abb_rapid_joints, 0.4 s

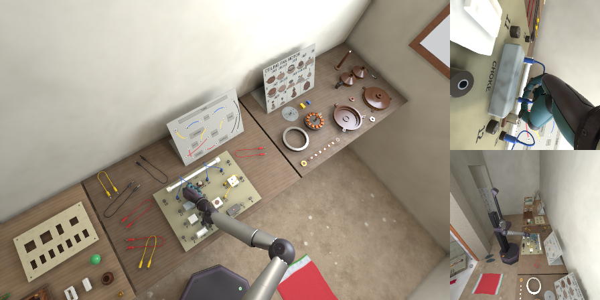R joints 53 88 60 94 -6 -20 -140, 699 -40 53, 76 -33 -56, 41 91 3, 0, tips 17 35 107, 21 56 109, 7 45 63, -10 43 56, -22 42 50. Torso joints 727. Base. Camera 355 14 1323, 35 -20 -91, -31 -95 9
MoveAbsJ [52.8,88.3,60.5,94.1,-6.2,-20.2,-140.2], vmax, fine, tool0;
g_MoveTo 0.2;
Set_thumb [17.1,35.0,106.7];
Set_index [21.4,55.6,109.1];
Set_middle [6.9,44.8,62.7];
Set_ring [-10.1,43.0,55.8];
Set_little [-22.2,41.8,50.4];
Set_torso [727.0];
Set_base [0.0,0.0,0.0];

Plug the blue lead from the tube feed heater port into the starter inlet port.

MoveAbsJ [52.9,88.2,60.4,94.1,-6.2,-20.2,-140.2], vmax, fine, tool0;
g_MoveTo 0.0;
Set_thumb [19.1,50.0,97.7];
Set_index [21.3,41.2,99.7];
Set_middle [6.9,44.9,62.6];
Set_ring [-10.2,43.2,55.6];
Set_little [-21.9,41.9,50.3];
Set_base [0.1,-0.1,0.0];
